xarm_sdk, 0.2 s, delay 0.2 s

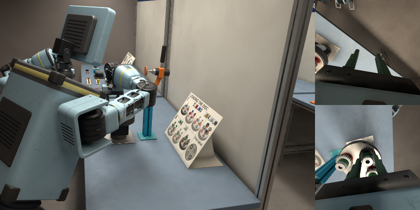R 454 94 212, 0 0 -100, -82 57 0, 38. L 388 424 255, 0 -1 -100, 13 99 -1, 48. Base. Camera -477 -1002 719, 73 61 -32, 65 -75 6
right.set_servo_cartesian([454.4, 93.6, 212.0, 179.8, 0.0, -124.9])
right.set_gripper_position(290)
left.set_servo_cartesian([388.0, 424.4, 254.7, -179.6, 0.3, 172.6])
left.set_gripper_position(374)
base.move(0.0, 0.0, 0.0)

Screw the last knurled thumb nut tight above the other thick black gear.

right.set_servo_cartesian([454.4, 93.6, 212.0, 179.8, 0.0, -115.9])
left.set_servo_cartesian([387.9, 424.5, 254.7, -179.6, 0.3, 172.6])
base.move(0.0, 0.1, 0.0)
